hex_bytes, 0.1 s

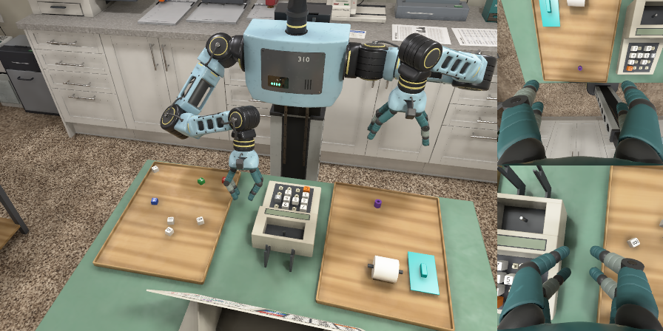R -45 809 804, -4 91 -42, -99 1 11, 28, tips 19 -22 131, 19 22 131, -19 22 131, -19 -22 131. L 358 609 806, 0 100 0, -97 0 24, 112, tips 19 66 131, 19 -66 131, -19 -66 131, -19 66 131. Base. Camera 909, -2 66 75, 100 4 0

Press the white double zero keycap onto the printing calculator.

84190B8208098027D9C04800800800800800800800800800800800800800800800800800800000800800800800800800800800800800800800800800800
